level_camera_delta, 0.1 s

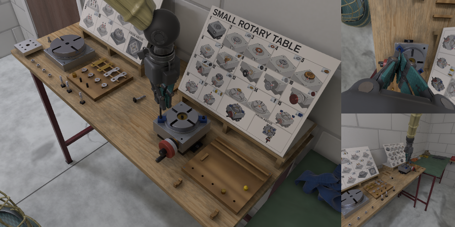R -21 610 653, 0 100 1, 86 0 50, 4. Base. Camera 1650, 0 71 70, 100 0 0

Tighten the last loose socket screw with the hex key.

R499502500499508500496 B500500500
